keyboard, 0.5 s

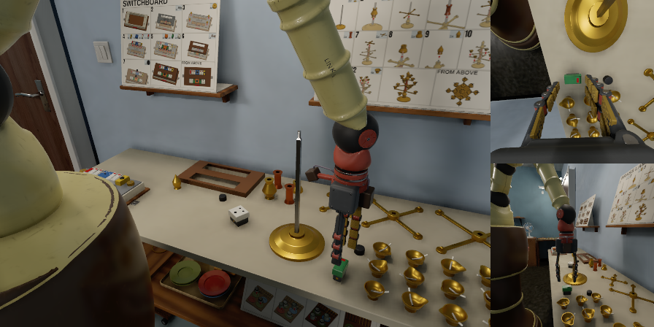R 192 503 565, 0 100 0, 56 0 83, 57. Base. Camera 593, -2 45 89, 100 5 0

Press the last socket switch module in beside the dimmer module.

> d1 f8
